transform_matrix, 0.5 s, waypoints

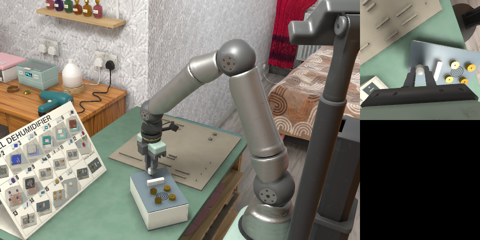R 466 -29 114, 0 0 -100, -90 43 0, 22. Base. Camera -121 943 921, 39 -79 -47, -88 -47 5
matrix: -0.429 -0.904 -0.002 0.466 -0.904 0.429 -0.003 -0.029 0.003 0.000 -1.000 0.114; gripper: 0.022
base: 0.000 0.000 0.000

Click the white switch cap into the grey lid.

matrix: -0.429 -0.903 -0.002 0.468 -0.903 0.429 -0.003 -0.031 0.003 0.000 -1.000 0.098; gripper: 0.014
